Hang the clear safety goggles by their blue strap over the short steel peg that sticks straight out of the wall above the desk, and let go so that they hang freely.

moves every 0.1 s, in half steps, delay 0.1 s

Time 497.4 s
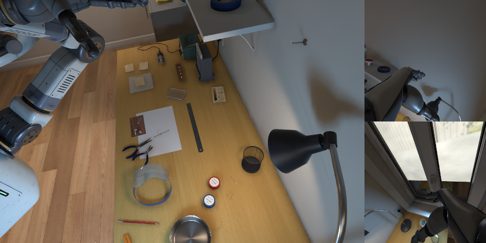C552 R418546243574562526525511404096t515488623i521606624m504606625r487607622l472604602e344555212 L474535329578546457441529425096t515512623i521394624m504394625r487393622l472396602e431570377

hold
L500502500
L503506497504502502500
L509516493511504505500
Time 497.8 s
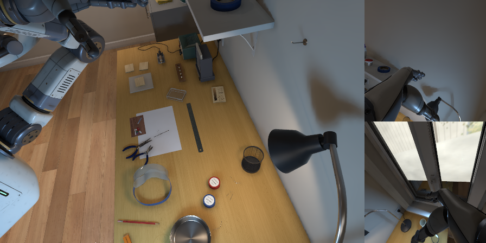C552 R418546243574562526526511404096t515488623i521606624m504606625r487607622l472604602e344555212 L474535329578546457441529425096t515512623i521394624m504394625r487393622l472396602e431570377

L515528491516506509500
L520540489523508512500
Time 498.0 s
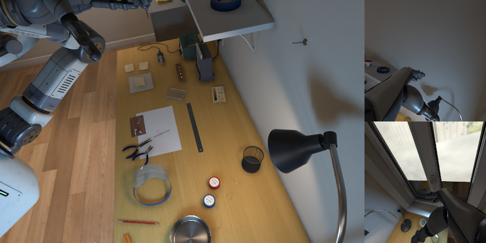C552 R418546243574562526526511404096t515488623i521606624m504606625r487607622l472604602e344555212 L475536328576549457439531427096t515512623i521394624m504394625r487393622l472396602e432570377

L524552484529512514500
L525562482534516517500
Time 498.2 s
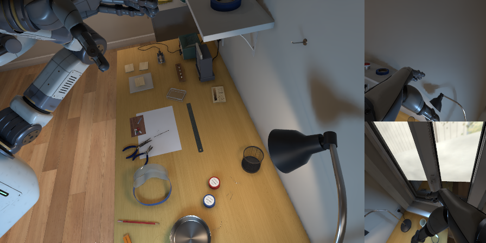C552 R418546243574562526526511404096t515488623i521606624m504606625r487607622l472604602e344555212 L477541327573556460436534431096t515512623i521394624m504394625r487393622l472396602e432572377

L527574483541520520500
L527584483545524522500e512532503
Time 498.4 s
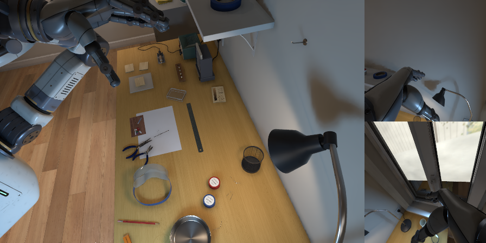C552 R418546243574562526526511404096t515488623i521606624m504606625r487607622l472604602e344555212 L479548325566565463430538440096t515512623i521394624m504394625r487393622l472396602e433574378

L526596485548526525500e512534503
L523608486552530527500e508536508
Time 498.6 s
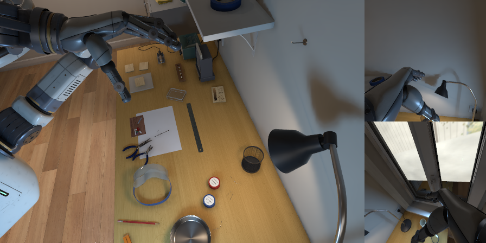C552 R418546243574562526525511404096t515488623i521606624m504606625r487607622l472604602e344555212 L482557324558576469422541453096t515512623i521394624m504394625r487393622l472396602e434577378

L519616491554536527500e504538511
L513622495555540530500e502538512
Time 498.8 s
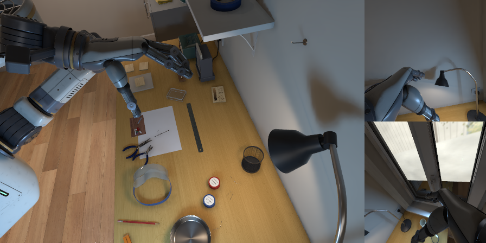C552 R418546243574562526525511404096t515488623i521606624m504606625r487607622l472604602e344555212 L484570322546586480413540470096t515512623i521394624m504394625r487393622l472396602e435581379

L508632501556544531500e498542514
L504634506555546530500
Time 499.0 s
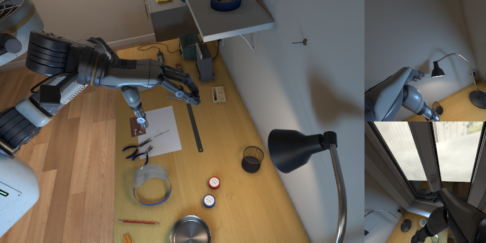C552 R418546243574562526526511404096t515488623i521606624m504606625r487607622l472604602e344555212 L486583322534594492406533491096t515512623i521394624m504394625r487393622l472396602e435585380

L498634510551548528500
L494632515546548524500
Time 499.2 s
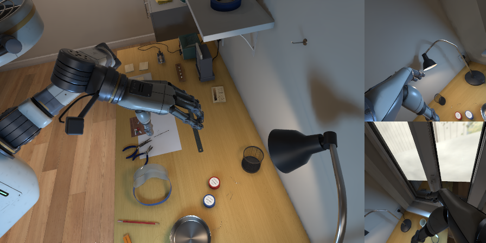C552 R418546243574562526526511404096t515488623i521606624m504606625r487607622l472604602e344555212 L486598323523597507403522514096t515512623i521394624m504394625r487393622l472396602e435590382

L491626520540544519500
L490624524536542518500
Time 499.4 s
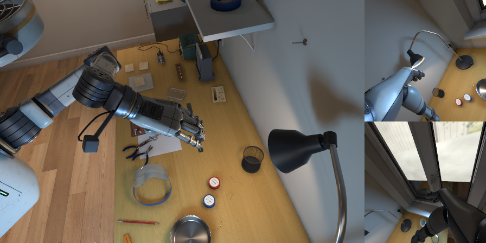C552 R418546243574562526526511404096t515488623i521606624m504606625r487607622l472604602e344555212 L485613325516596521406508534096t515512623i521394624m504394625r487393622l472396602e433593385

L490618524531540513500
L485612524527538509500
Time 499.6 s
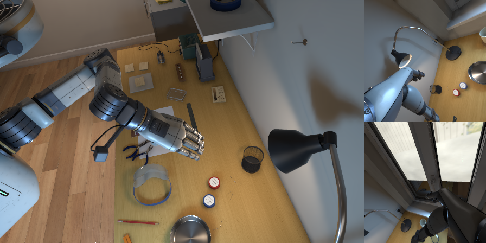C552 R418546243574562526526511404096t515488623i521606624m504606625r487607622l472604602e344555212 L484627329514594532413496549096t515512623i521394624m504394625r487393622l472396602e431596387

L480608526524536506500
L477600527522534505500
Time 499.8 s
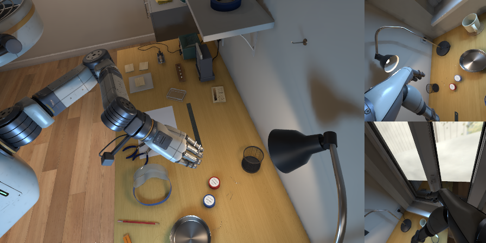C552 R418546243574562526526511404096t515488623i521606624m504606625r487607622l472604602e344555212 L482640332515590540421487560096t515512623i521394624m504394625r487393622l472396602e428598389

Re502500501 L473594528520534504500e475496518
L466586529515534504500e473490517
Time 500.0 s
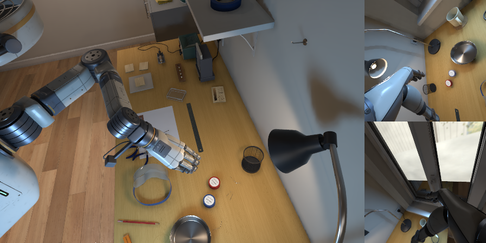C552 R418546243574562526526511404096t515488623i521606624m504606625r487607622l472604602e344555212 L480651335519587545430480569096t515512623i521394624m504394625r487393622l472396602e425599392

L456588531515538504500e471486516
L453576528513536506500e477486514
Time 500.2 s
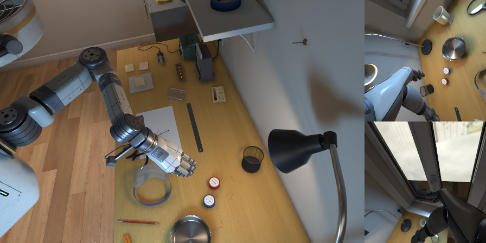C552 R418546243574562526526511404096t515488623i521606624m504606625r487607622l472604602e344555212 L477660338524585548440474576096t515512623i521394624m504394625r487393622l472396602e423598393

L448566525512534507500e482482507
L445558526511532509500e483480508
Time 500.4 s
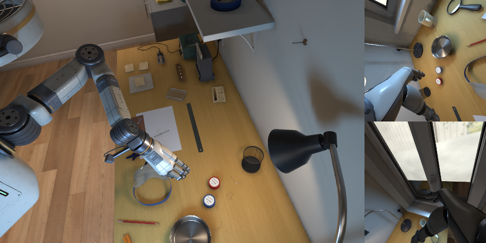C552 R418546243574562526526511404096t515488623i521606624m504606625r487607622l472604602e344555212 L472669341529582549452469582096t515512623i521394624m504394625r487393622l472396602e420596395

L443552526509532508500e483480508
L442544523507532509500e487476505
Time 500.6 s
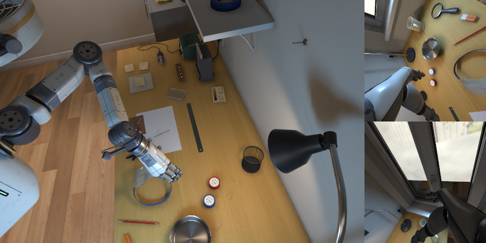C552 R418546243574562527526511404096t515488623i521606624m504606625r487607622l472604602e344555212 L466676344532581549463464586096t515512623i521394624m504394625r487393622l472396602e418594396

L444538519506528511500e492478503
L446530518504526511500e494480499
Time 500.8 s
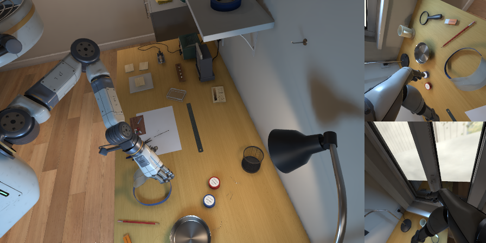C552 R418546243574562526526511404096t515488623i521606624m504606625r487607622l472604602e344555212 L459681347536581546475460588096t515512623i521394624m504394625r487393622l472396602e417592397

L447526516502524510500
L454520515503520508500
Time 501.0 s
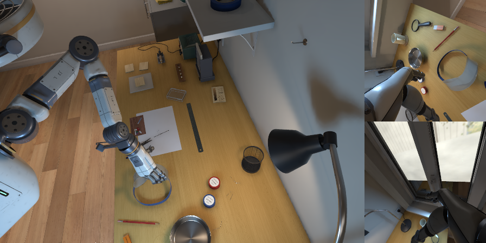C552 R418546243574562526526511404096t515488623i521606624m504606625r487607622l472604602e344555212 L453684349537582544486458590096t515512623i521394624m504394625r487393622l472396602e416589397

L458516512503518508500
L466512509501514507500
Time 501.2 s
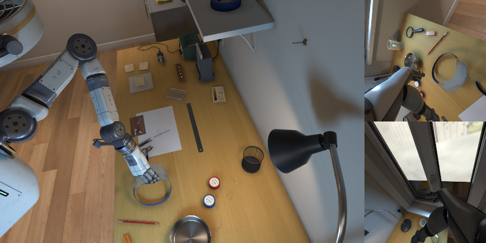C552 R418546243574562526526511404096t515488623i521606624m504606625r487607622l472604602e344555212 L448687350539582542494457590096t515512623i521394624m504394625r487393622l472396602e415588397

L475508507499510506500e502488496
L481506505500508504500e504490495
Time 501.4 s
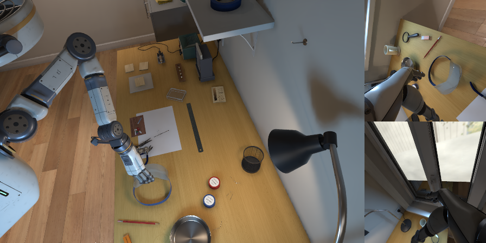C552 R418546243574562526526511404096t515488623i521606624m504606625r487607622l472604602e344555212 L444688351539583540501456590096t515512623i521394624m504394625r487393622l472396602e414587397

L488504503501504503500
hold
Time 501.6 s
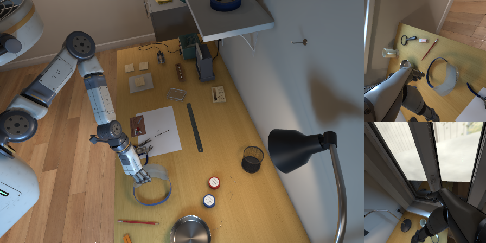C552 R418546243574562526526511404096t515488623i521606624m504606625r487607622l472604602e344555212 L442689352539584539505456590096t515512623i521394624m504394625r487393622l472396602e415586396

hold
hold
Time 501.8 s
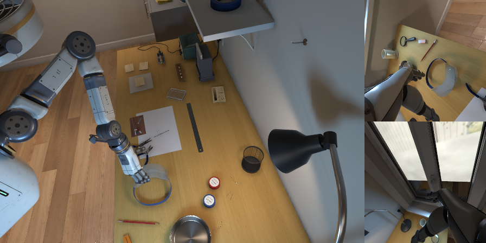C552 R418546243574562526525511404096t515488623i521606624m504606625r487607622l472604602e344555212 L441689352538584539505456590096t515512623i521394624m504394625r487393622l472396602e415585396

L493516506t500490501i500510501m500511500r500511500l500508504
L487534510t500489501i500512501m500512500r500512500l500509505
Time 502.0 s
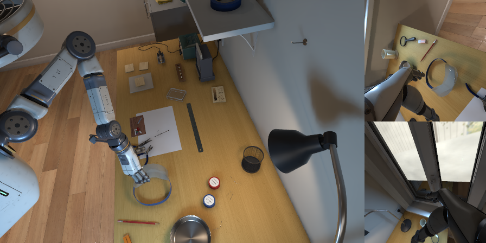C552 R418546243574562526526511404096t515488623i521606624m504606625r487607622l472604602e344555212 L441689352538584539505456590096t515512623i521395624m504394625r487393622l472396602e415585396

L488550512t500493501i500506501m500511500r500511500
L494556515497500501500t500496500i500503500r500504500l500501500
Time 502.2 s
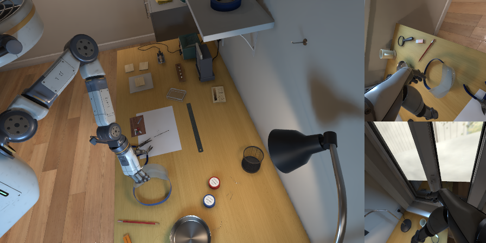C552 R418546243574562526526511404096t515488623i521606624m504606625r487607622l472604602e344555212 L440694353538584539505456589083t515503624i521405625m504404625r488404622l472403606e416588396

L499560513t500490501i500505500l501501501
L502562512t500498500i500503500
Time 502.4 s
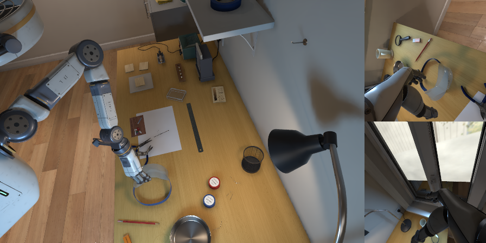C552 R418546243574562526526511404096t515488623i521606624m504606625r487607622l472604602e344555212 L439700355538584539505456590081t515501624i521405626m504407625r488406622l472404606e418592396

L504560511t500490501i500503501m500503500
L506558511t500503500i500498500m500499500
